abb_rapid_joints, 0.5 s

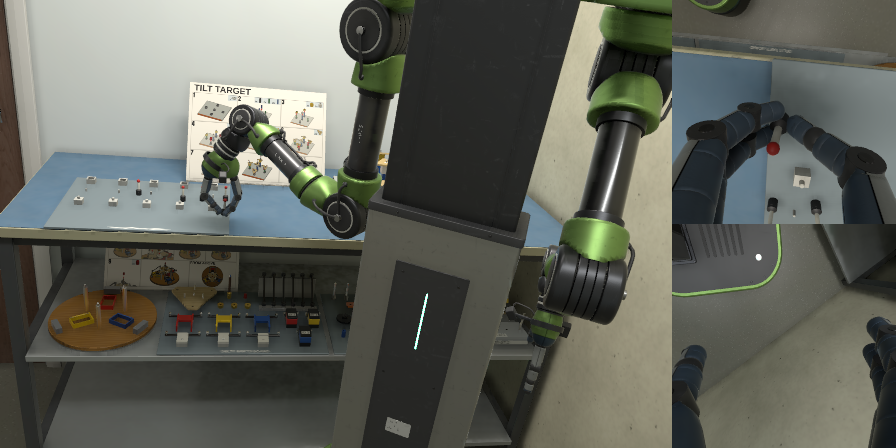R joints 0 -47 123 0 -104 0, 128 -220 758, 21 0 -98, 98 0 21, 126, tips 0 -75 146, 12 74 147, -12 74 147. L joints 74 -5 121 -25 -89 -139, 147 584 903, 4 -6 -100, -50 86 -8, 3, tips 0 10 145, 12 -8 146, -12 -12 146. Torso joints 653. Base. Camera -1010 -96 1509, 86 28 -42, 36 -93 12
T_ROB_R: MoveAbsJ [-0.2,-47.4,122.9,0.0,-103.6,0.0], vmax, fine, tool0;
T_ROB_R: g_MoveTo 126.1;
T_ROB_R: Set_thumb [0.0,-74.9,145.6];
T_ROB_R: Set_index [11.5,73.7,146.7];
T_ROB_R: Set_middle [-11.5,73.7,146.7];
T_ROB_L: MoveAbsJ [73.7,-5.3,120.8,-24.7,-89.1,-139.1], vmax, fine, tool0;
T_ROB_L: g_MoveTo 3.0;
T_ROB_L: Set_thumb [0.0,10.2,144.6];
T_ROB_L: Set_index [11.5,-8.2,146.2];
T_ROB_L: Set_middle [-11.5,-11.5,146.4];
Set_torso [652.8];
Set_base [0.0,0.0,0.0];

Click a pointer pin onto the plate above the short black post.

T_ROB_R: MoveAbsJ [-0.1,-47.4,122.9,0.0,-103.6,-0.1], vmax, fine, tool0;
T_ROB_R: Set_index [11.5,73.6,146.8];
T_ROB_R: Set_middle [-11.5,73.6,146.8];
T_ROB_L: MoveAbsJ [54.8,-11.3,131.5,-25.1,-96.3,-125.9], vmax, fine, tool0;
T_ROB_L: g_MoveTo 0.0;
T_ROB_L: Set_thumb [0.0,4.2,142.6];
T_ROB_L: Set_index [11.5,-3.6,144.1];
T_ROB_L: Set_middle [-11.5,-4.5,143.4];
